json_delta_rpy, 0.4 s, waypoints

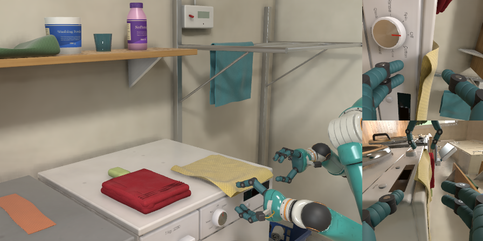R 289 262 849, 17 98 -7, 2 7 100, 54, tips 0 -36 145, 12 35 146, -12 35 146. L 257 526 839, 100 -2 -9, 9 1 100, 55, tips 0 37 145, 12 -35 147, -12 -35 147. Camera -362 1394 1317, 69 -69 -23, -71 -71 0

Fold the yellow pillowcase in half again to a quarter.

{"right": {"position": {"x": 6.0, "y": 64.6, "z": -1.3}, "rotation": {"roll": 0.0, "pitch": 0.1, "yaw": 0.0}, "thumb": {"thumb_x": 0.0, "thumb_y": -0.1, "thumb_z": 0.1}, "index": {"index_x": 0.0, "index_y": -0.4, "index_z": 0.1}, "middle": {"middle_x": 0.0, "middle_y": -0.1, "middle_z": 0.1}}, "left": {"position": {"x": 34.0, "y": 3.4, "z": 0.0}, "rotation": {"roll": -0.1, "pitch": 0.0, "yaw": 0.0}, "thumb": {"thumb_x": 0.0, "thumb_y": -0.6, "thumb_z": 0.2}, "index": {"index_x": 0.0, "index_y": -0.3, "index_z": 0.0}, "middle": {"middle_x": 0.0, "middle_y": -0.1, "middle_z": 0.1}}}
